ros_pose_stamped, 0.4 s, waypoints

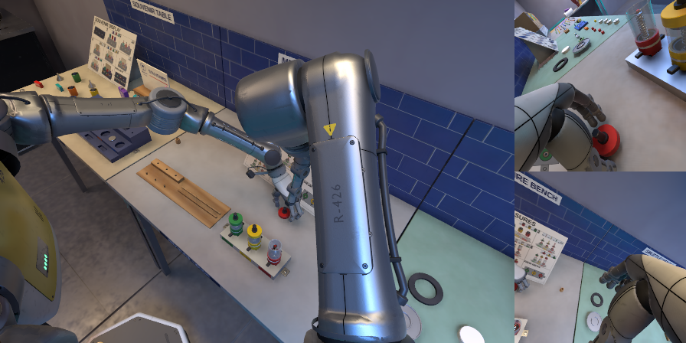R 600 -207 500, 0 0 -100, 100 0 0, 104, tips 9 -10 133, 25 112 135, 7 113 135, -11 113 131. L 742 52 24, -1 0 -100, -26 97 0, 60, tips 12 -13 134, 26 -88 135, 7 -89 135, -11 -43 71. Base. Camera 331 -461 892, 35 60 -72, 87 -50 1
right_pose: {position: {x: 0.6004, y: -0.2070, z: 0.4997}, orientation: {x: -0.707, y: -0.707, z: 0.001, w: 0.001}}
right_gripper: {position: 0.1037}
right_thumb: {thumb_x: 0.0088, thumb_y: -0.0099, thumb_z: 0.1331}
right_index: {index_x: 0.0249, index_y: 0.1123, index_z: 0.1349}
right_middle: {middle_x: 0.0065, middle_y: 0.1127, middle_z: 0.1353}
right_ring: {ring_x: -0.0114, ring_y: 0.1131, ring_z: 0.1313}
left_pose: {position: {x: 0.7422, y: 0.0517, z: 0.0239}, orientation: {x: 0.129, y: -0.992, z: 0.000, w: 0.003}}
left_gripper: {position: 0.0597}
left_thumb: {thumb_x: 0.0124, thumb_y: -0.0126, thumb_z: 0.1340}
left_index: {index_x: 0.0261, index_y: -0.0883, index_z: 0.1355}
left_middle: {middle_x: 0.0072, middle_y: -0.0887, middle_z: 0.1353}
left_ring: {ring_x: -0.0106, ring_y: -0.0434, ring_z: 0.0710}
base: {forward: 0.0000, left: 0.0000, turn_left: 0.000}

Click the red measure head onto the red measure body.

right_pose: {position: {x: 0.6002, y: -0.2072, z: 0.4997}, orientation: {x: -0.707, y: -0.707, z: 0.001, w: 0.001}}
left_pose: {position: {x: 0.7423, y: 0.0517, z: 0.0197}, orientation: {x: 0.129, y: -0.992, z: -0.001, w: 0.001}}
left_gripper: {position: 0.0557}
left_thumb: {thumb_x: 0.0124, thumb_y: -0.0156, thumb_z: 0.1340}
left_index: {index_x: 0.0260, index_y: -0.0853, index_z: 0.1355}
left_middle: {middle_x: 0.0072, middle_y: -0.0857, middle_z: 0.1354}
left_ring: {ring_x: -0.0107, ring_y: -0.0432, ring_z: 0.0711}
